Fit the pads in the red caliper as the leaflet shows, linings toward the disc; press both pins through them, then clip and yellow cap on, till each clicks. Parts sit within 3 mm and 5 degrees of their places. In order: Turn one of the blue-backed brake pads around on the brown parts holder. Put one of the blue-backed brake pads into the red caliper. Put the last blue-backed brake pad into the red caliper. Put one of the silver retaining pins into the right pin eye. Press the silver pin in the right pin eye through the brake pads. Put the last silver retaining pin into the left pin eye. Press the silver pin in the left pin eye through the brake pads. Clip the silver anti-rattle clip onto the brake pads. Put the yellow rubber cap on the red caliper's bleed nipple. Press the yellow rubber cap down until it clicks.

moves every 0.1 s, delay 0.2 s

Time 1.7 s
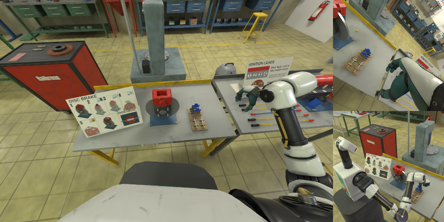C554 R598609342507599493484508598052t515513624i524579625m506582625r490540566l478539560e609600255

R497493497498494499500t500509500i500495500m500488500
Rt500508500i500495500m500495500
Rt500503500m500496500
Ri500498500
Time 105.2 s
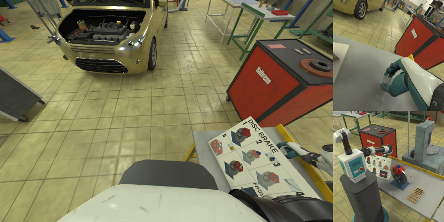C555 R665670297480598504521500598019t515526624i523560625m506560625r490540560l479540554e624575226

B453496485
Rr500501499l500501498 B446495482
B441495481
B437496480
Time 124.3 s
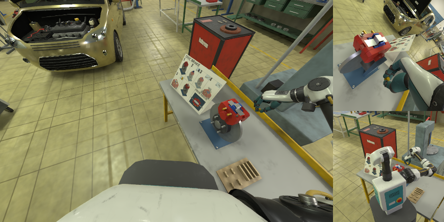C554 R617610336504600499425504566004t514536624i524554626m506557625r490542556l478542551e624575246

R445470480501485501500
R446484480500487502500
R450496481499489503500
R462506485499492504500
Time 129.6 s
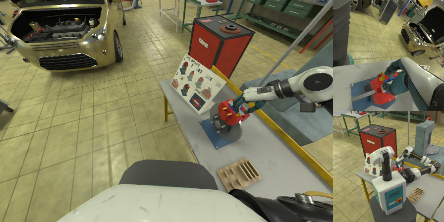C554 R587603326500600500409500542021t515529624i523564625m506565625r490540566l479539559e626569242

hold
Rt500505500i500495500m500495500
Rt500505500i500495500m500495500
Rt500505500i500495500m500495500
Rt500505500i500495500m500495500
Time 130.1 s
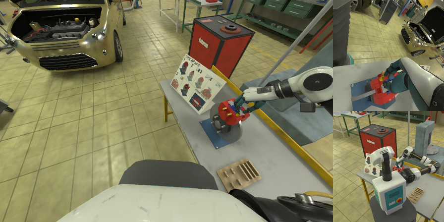C554 R587603326500600500409500542009t515535625i523559625m506558625r490540566l479539559e626569242

Rt500505500i500495500m500495500
Rt500505500i500495500m500495500
R499501500t500506498i500497499m500497499
R499504500t501514495i499493497m500494497r500500497l500501498
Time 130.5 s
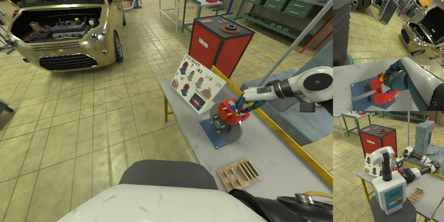C554 R587603326500600500409500542000t515541625i524553626m506552626r490540566l479539559e626569242

R499506500t502521491i497490496m499490495l501500497
R499505501t503522490i497489495m499489494r500500497l501500497
R499505501i497490496r500500497l501500498
R499507501t503520491r500500497l500500498
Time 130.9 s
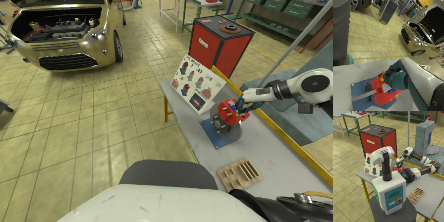C554 R587605326500600500409500542000t515545623i523550625m506550625r490540563l479539557e626569242

R500508500m499491495r500500497l500500498
Rr500500497l500500498
Rr500501497l500501498
Rl500501498
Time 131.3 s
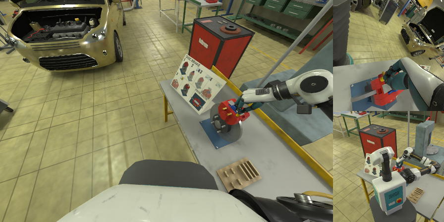C554 R587605326499600500409499542000t515544624i523549624m506550625r490540560l479539554e627570242

Rr500501498
R501507501r500501498l500501499
R500500501l500501499
R500493501r499501499l500501499
R499486501r499502499
R498482500
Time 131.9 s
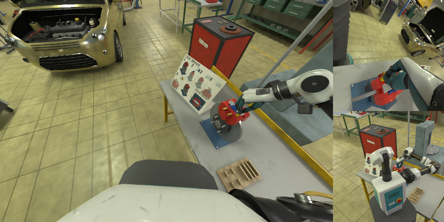C554 R587604326499600500409500542000t515545624i523550625m506550625r490542556l478541551e626569242

R497486500r500501500
hold
hold
hold
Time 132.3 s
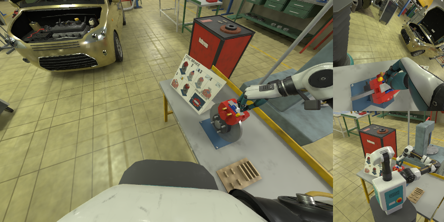C554 R587600326500600500409500542000t515545624i523550625m506550625r490543556l478542551e626568243

hold
R499499500
hold
hold
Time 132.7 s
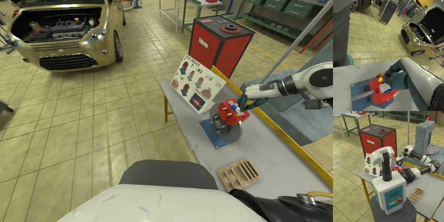C554 R587600326500600500409500542000t515545624i523550625m506550625r490543556l478542551e626568243

hold
hold
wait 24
R499492501t502518492i498492496m499493495
R499484501t501499499i501507501m500508501r500498502l501499502
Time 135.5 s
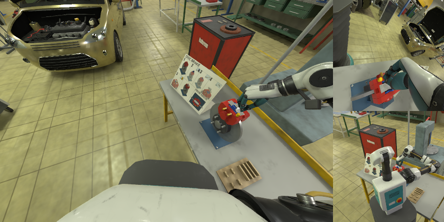C554 R587600326500600500409500542000t515545624i523550625m506550625r490543556l478542551e626567242

R498475500t500471503i502530503m501528503r500499504l501498505
R498470500t501459502i502539501m501539501r500498509
R498466500t500460500i500529499m500530500l500499503
R499467501i498518497m499519498l500500502
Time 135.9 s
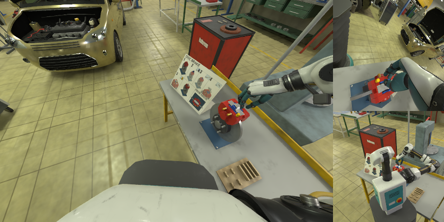C554 R587590326500600500409500542054t516514626i525583627m507582627r490541563l479540556e626567245

R499473500r500500502l500500502
R499481500
R499489500i500501500l500500502
R498495500
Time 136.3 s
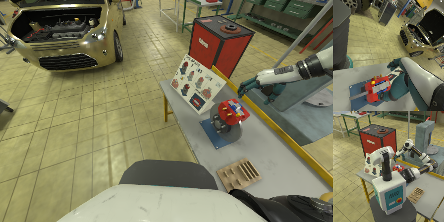C554 R587581326500600500409500542080t515499624i523595625m506594625r490541566l478539558e625569250

hold
Rl501500501
hold
hold
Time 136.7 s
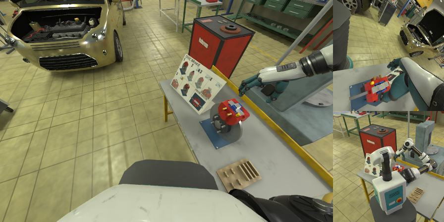C554 R587580326500600500409500542081t515499624i523595625m506595625r490541566l479539559e625569251

hold
hold
hold
hold
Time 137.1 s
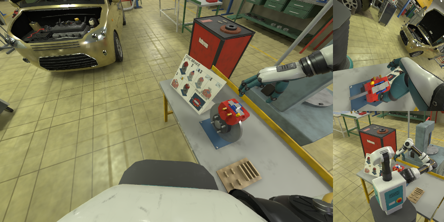C554 R587580326500600500409500542081t515499624i523595625m506595625r490541566l479539560e625569251

hold
hold
hold
hold
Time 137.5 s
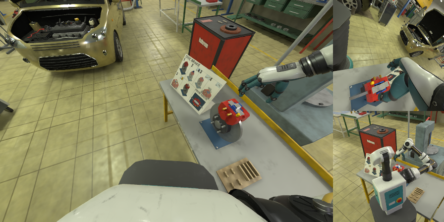C554 R587580326500600500409500542081t515499624i523595625m506595625r490541566l479539560e625569251

done
